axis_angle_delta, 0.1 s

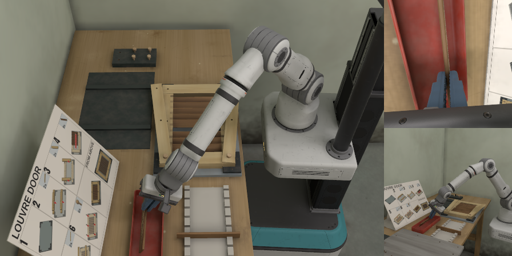R 541 450 33, 46 3 -89, 88 5 46, 5. Base. Camera 374 1135 1175, 3 -66 -75, -100 -5 0

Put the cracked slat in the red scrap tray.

position: 0.1 0.1 -0.7; rotation: 0.65 -0.56 0.51 0.1; gripper: 1.0
base: 0.0 0.0 0.0
